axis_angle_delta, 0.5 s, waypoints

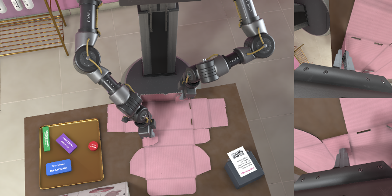R 587 -76 823, 12 26 -96, -99 8 -10, 0. L 414 78 852, 0 -26 -97, 100 0 0, 9. Base. Camera 1203 -71 2391, -46 -1 -89, 6 100 -4

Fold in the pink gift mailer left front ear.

right position: -2.4 -0.5 6.1; gripper: 1.5
left position: 0.0 0.1 -0.2; rotation: 0.47 0.71 -0.52 0.4; gripper: 0.0
base: 0.0 0.0 0.0
